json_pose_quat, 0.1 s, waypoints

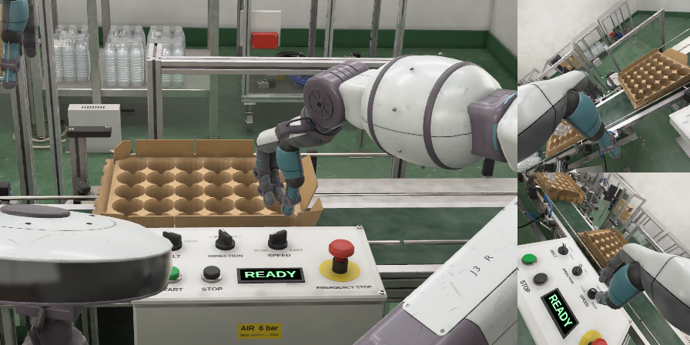R 738 -279 266, 0 -1 -100, 88 47 -1, 23, tips 22 36 153, 30 79 155, 6 79 155. L 801 138 480, 0 0 -100, -100 0 0, 119, tips 21 14 152, 30 -130 154, 6 -130 154. Camera -510 -134 944, 89 -8 -45, -7 -100 3
{"right": {"position": [0.738, -0.279, 0.266], "rotation": [0.002, 0.515, 0.857, -0.007], "gripper": 0.023, "thumb": [0.022, 0.036, 0.153], "index": [0.030, 0.079, 0.155], "middle": [0.006, 0.079, 0.155]}, "left": {"position": [0.801, 0.138, 0.480], "rotation": [0.000, -0.707, 0.707, 0.000], "gripper": 0.119, "thumb": [0.021, 0.014, 0.152], "index": [0.030, -0.130, 0.154], "middle": [0.006, -0.130, 0.154]}}

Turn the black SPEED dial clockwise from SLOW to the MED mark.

{"right": {"position": [0.746, -0.276, 0.245], "rotation": [0.005, 0.496, 0.868, -0.005], "gripper": 0.020, "thumb": [0.021, 0.037, 0.153], "middle": [0.006, 0.078, 0.155]}, "left": {"position": [0.800, 0.138, 0.480]}}
